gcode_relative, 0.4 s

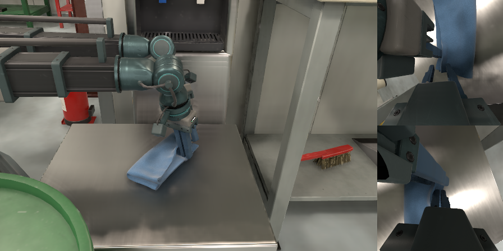R 518 -559 451, 25 -1 -97, 19 -98 6, 4. L 548 -537 473, -8 -48 -87, -23 86 -45, 30. Camera 56 -971 909, 64 57 -52, 68 -74 3

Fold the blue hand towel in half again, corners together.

T1 G91 G1 X0.0 Y0.0 Z0.0 A0.0 B0.0 C0.0 S7.0
T2 G91 G1 X0.4 Y-1.9 Z-0.1
